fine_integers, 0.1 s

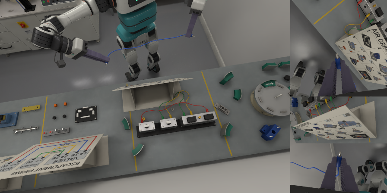R 435 -396 338, 21 64 -74, -58 -53 -62, 11. L 549 29 359, 10 -19 -98, 58 -78 21, 11. Base. Camera 923 -422 894, -35 15 -93, 52 85 -6
43533,-39556,33804,-22601,8348,357,1146,54897,2919,35912,27835,9173,569,1145,0,0,0

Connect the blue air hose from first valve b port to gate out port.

43498,-39569,33818,-22600,8344,374,31,54934,2922,35890,27838,9173,551,0,5881,2,-17
